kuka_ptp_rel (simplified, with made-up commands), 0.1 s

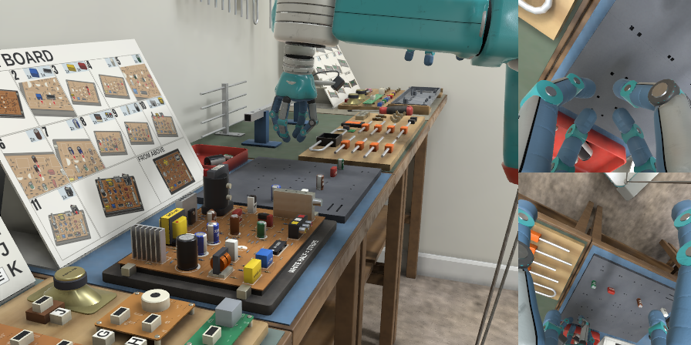R joints 107 17 -54 102 105 -105 21, 286 49 211, 0 0 -100, 0 100 0, 126, tips 0 -73 123, 72 0 123, 0 72 123, -72 0 123. L joints 89 52 -79 92 -90 81 -112, 533 193 54, 10 0 -99, -98 -16 -10, 25, tips 0 19 123, 19 0 123, 0 -19 123, -19 0 123. Torso joints 334. Base. Camera -154 1114 296, 62 -74 -27, -77 -64 0

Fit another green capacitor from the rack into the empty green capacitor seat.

L: PTP_REL {A1 0.05, A2 0.42, A3 0.37, A4 4.24, A5 0.95, A6 0.92, A7 -2.47}
L: GRIP(25.2)
